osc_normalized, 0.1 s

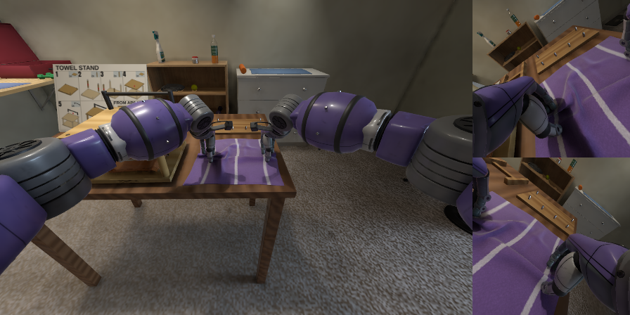R 745 -108 15, 1 0 -100, 100 4 1, 32, tips 15 20 124, 21 67 126, 4 67 125, -13 68 121. L 743 92 15, 1 0 -100, -100 -7 -1, 32, tips 15 -19 125, 21 -66 126, 4 -67 125, -13 -68 122. Base. Head 0 35. Camera 229 0 361, 82 0 -57, 0 -100 0

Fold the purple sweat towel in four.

[0.000, 0.000, 0.000, 0.000, 0.000, 0.000, 0.53, 0.000, 0.011, 0.000, 0.000, -0.013, -0.003, 0.000, -0.010, 0.000, -0.002, -0.010, 0.000, 0.000, 0.000, 0.000, 0.000, 0.000, 0.000, 0.55, 0.000, -0.007, 0.000, 0.000, 0.011, 0.000, 0.000, 0.010, 0.000, 0.000, 0.010, 0.000, 0.000, 0.000, 0.000, 0.000, 0.000]
